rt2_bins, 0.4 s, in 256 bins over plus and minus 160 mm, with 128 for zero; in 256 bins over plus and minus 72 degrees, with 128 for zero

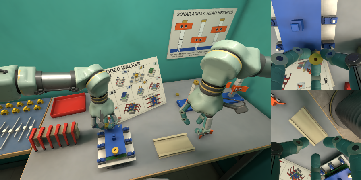R 345 -288 224, 0 0 -100, -34 94 0, 30, tips 0 -23 146, 20 12 147, -20 11 147. L 488 19 128, 0 -1 -100, -46 89 -1, 19, tips 0 17 146, 16 -9 146, -15 -8 146. Base. Head -13 38. Camera 110 -21 602, 76 -18 -62, -23 -97 0

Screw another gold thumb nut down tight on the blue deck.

0 128 128 128 128 128 128 202 128 128 128 128 128 128 128 128 128 127 128 120 129 128 128 248 128 128 128 128 128 128 128 128 128 128 128 128 128 128
